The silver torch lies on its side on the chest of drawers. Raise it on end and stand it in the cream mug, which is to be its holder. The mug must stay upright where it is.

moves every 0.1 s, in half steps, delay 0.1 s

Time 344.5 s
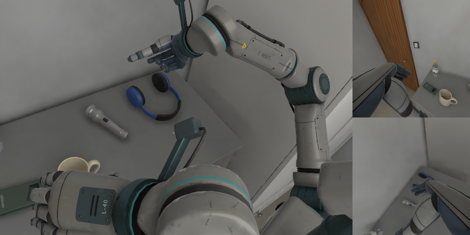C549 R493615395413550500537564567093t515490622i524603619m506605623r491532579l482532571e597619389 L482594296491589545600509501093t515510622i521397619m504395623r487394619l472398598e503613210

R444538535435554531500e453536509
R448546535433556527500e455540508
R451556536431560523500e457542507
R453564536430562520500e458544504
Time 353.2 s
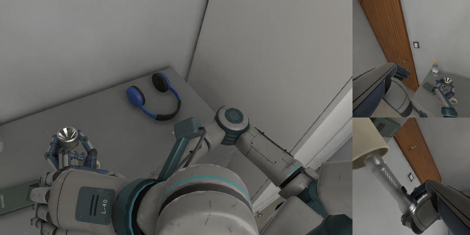C549 R458647350460463584410498456033t516520622i525568623m507570622r492529564l483531556e561657381 L482595296492589545600509501093t515510622i521397619m504395623r487394619l472398598e503613210

R503564501
R502554499
R500546500
R500532500
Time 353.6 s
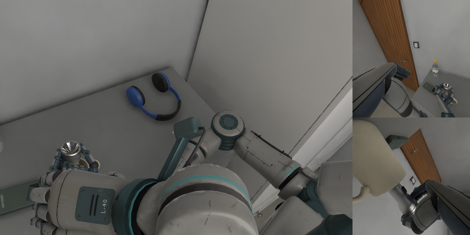C549 R459660350460463584410498456033t516520622i525568623m507570622r492529564l483531556e560663381 L482594296492589545600509501093t515510622i521397619m504395623r487394619l472398598e503613210

R500522500
R500514500
R502508499
R502504499
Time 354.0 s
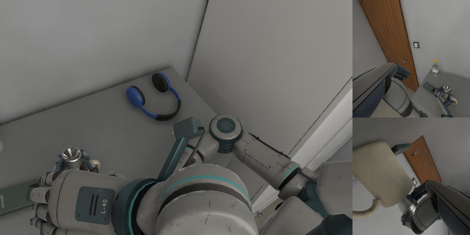C549 R459665350460462584410498456033t516520622i525568623m507570622r492529564l483531556e560664380 L482594296492589545600509501093t515510622i521397619m504395623r487394619l472398598e503613210

hold
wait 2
R500504500t502521494i498489498m499492498r500500499
Rt501500500i501500500m500499500r500500499l499500500
Rt500498500i500502500m500502500r499500500l499500500
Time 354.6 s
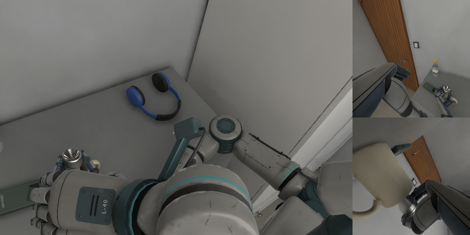C549 R459665350460462584410498456035t516519622i524569623m506570622r492529563l483531556e560664380 L482594296491589545600509501093t515510622i521397619m504395623r487394619l472398598e503613210

Rt500497500i500504500m500504500r499500500l501500500
Rt500492499i500511500m500511500r500500503l501500502
R501500497t500480499i499524499m500523500r500501506l501500507
Rt500483500i499520499l500500510
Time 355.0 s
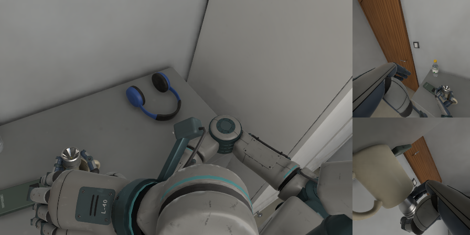C549 R459666350460463584410498456057t516509622i525581623m507582623r492529566l483531558e560664380 L482595296492589545600509501093t515510622i521397619m504395623r487394619l472398598e503613210

Rt500490500m500512500r500499506l500501510
R503498496t500499500i500504499r499501507l500501505
R505498491r499502506l500502504
R509496481r499502504l500501502
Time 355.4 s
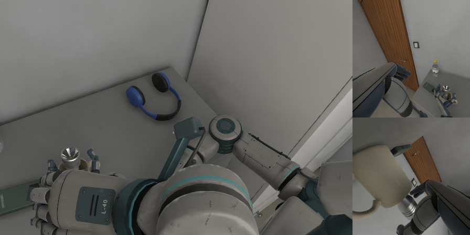C549 R460665349460463584410498456079t515500622i524594622m507594623r491530576l482532567e560664380 L482594296492589545600509501093t515510622i521397619m504395623r487394619l472398598e503613210

R514492469r500501502l500501502
R521484455
R526476443l500500501
R527468441l500500501
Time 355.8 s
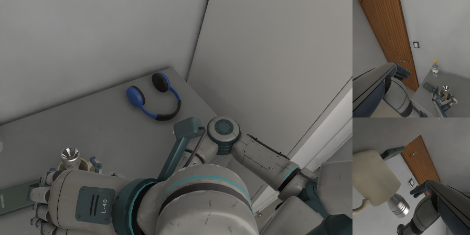C549 R464662340460463584410498456079t515501622i524594622m507594623r491531578l482533569e557663377 L482594296492589545600509501093t515510622i521397619m504395623r487394619l472398598e503613210

R525464446
R522464457
R516470468l500500501
R509476478
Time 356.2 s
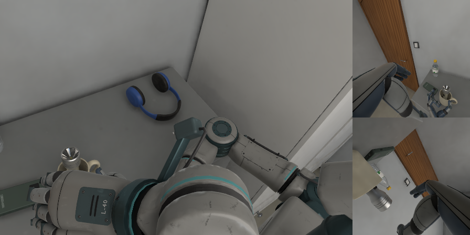C549 R469655330460463584410498456079t515501622i524594622m507594623r491531578l482533569e554660373 L482594296491589545600509501093t515510622i521397619m504395623r487394619l472398598e503613210

R507482486
R504490494l501500501
hold
hold
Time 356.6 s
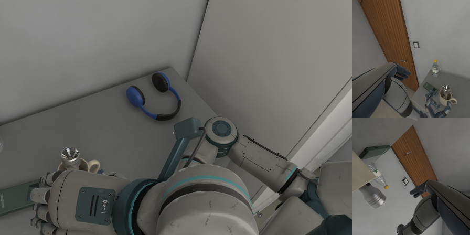C549 R470652328460463584410498456079t515501622i524594622m507594623r491531578l482532570e553658372 L482594296491589545600509501093t515510622i521397619m504395623r487394619l472398598e503613210

hold
hold
hold
hold
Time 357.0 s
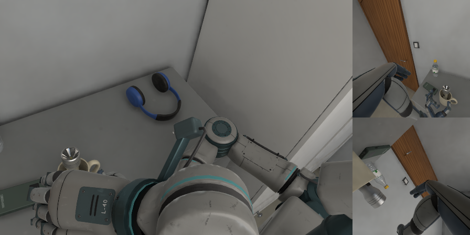C549 R470652328460463584410498456079t515501622i524594622m507594623r491531578l482532570e553658372 L482594296492589545600509501093t515510622i521397619m504395623r487394619l472398598e503613210

hold
hold
hold
hold
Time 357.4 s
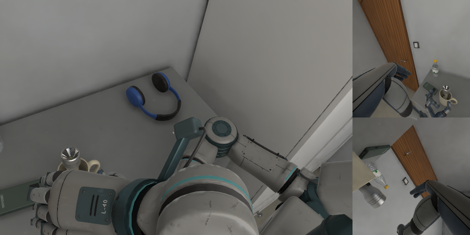C549 R470652328460463584410498456079t515501622i524594622m507594623r491531578l482532570e553658372 L482594296492589545600509501093t515510622i521397619m504395623r487394619l472398598e503613210

done
